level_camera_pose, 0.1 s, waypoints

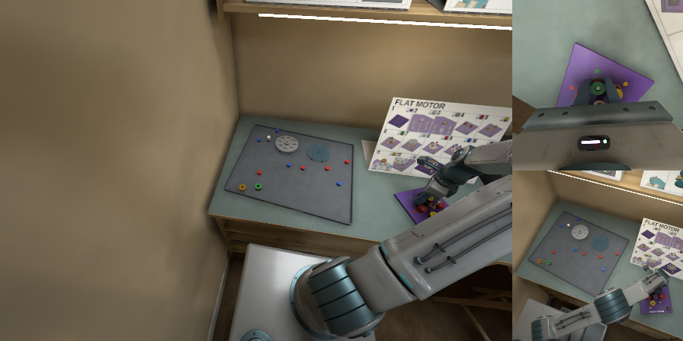R 620 651 354, 0 100 0, 73 0 69, 27. Base. Camera 683, 0 80 60, 100 0 0
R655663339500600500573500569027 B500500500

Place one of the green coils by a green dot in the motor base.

R655663339500600500573500569022
